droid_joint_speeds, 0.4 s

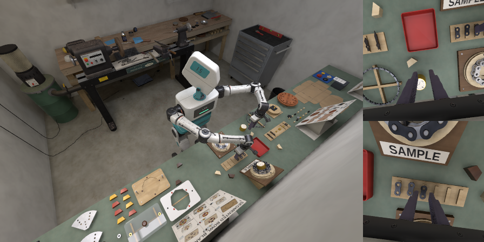R joints 93 -12 -95 44 96 -88 55, 535 76 912, -1 0 -100, 1 -100 0, 30. L joints 101 63 -85 107 100 -103 46, 423 314 1007, 0 0 -100, 1 -100 0, 32. Torso joints 341. Base. Camera 757 -598 2095, -52 32 -79, 54 84 -1

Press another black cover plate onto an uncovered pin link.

[-0.03, -0.01, -0.01, -0.01, -0.02, 0.02, 0.00, 0.77, 0.00, 0.00, 0.00, 0.00, 0.00, 0.00, 0.00, 0.75, 0.000, 0.000, 0.000, 0.000]
